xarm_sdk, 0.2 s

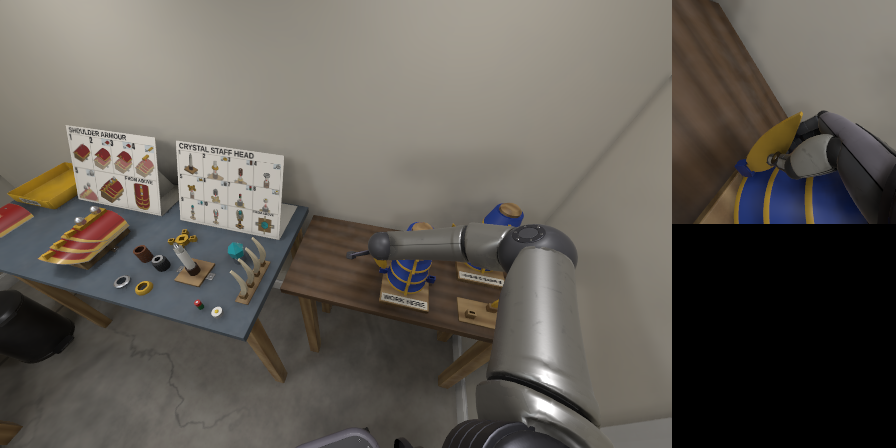R 553 -286 108, -2 -14 -99, 89 -45 5, 0, tips 13 33 104, 20 45 105, 5 44 105, -8 36 47. Base. Head -15 46. Camera 129 -23 747, 67 -18 -72, -26 -97 0
arm.set_servo_cartesian([553.1, -286.0, 108.2, 177.4, 8.0, 62.7])
arm.set_gripper_position(0)
arm.move_thumb(13.2, 32.8, 104.2)
arm.move_index(20.3, 44.7, 105.0)
arm.move_middle(5.3, 44.3, 105.1)
arm.move_ring(-8.4, 36.1, 46.6)
base.move(0.0, 0.0, 0.0)
head.move(-15.0, 46.0)

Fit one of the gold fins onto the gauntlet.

arm.set_servo_cartesian([553.0, -285.6, 106.7, 177.4, 8.0, 62.7])
arm.set_gripper_position(5)
arm.move_thumb(19.5, 71.8, 78.2)
arm.move_index(14.9, 24.6, 93.7)
arm.move_middle(3.6, 24.5, 91.6)
arm.move_ring(-8.4, 35.6, 46.9)
base.move(0.0, 0.2, 0.0)
